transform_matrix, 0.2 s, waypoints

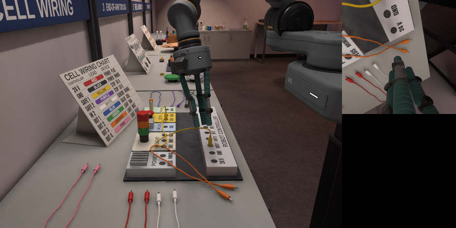R 392 -3 178, -16 30 -94, -94 -33 5, 23. Base. Camera 474 678 475, 1 -93 -37, -100 0 -2
matrix: 0.299 -0.941 -0.160 0.392 -0.892 -0.335 0.303 -0.003 -0.339 0.052 -0.939 0.178; gripper: 0.023
base: 0.000 0.000 0.000

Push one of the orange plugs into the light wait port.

matrix: 0.182 -0.952 -0.248 0.382 -0.889 -0.267 0.373 0.023 -0.421 0.152 -0.894 0.148
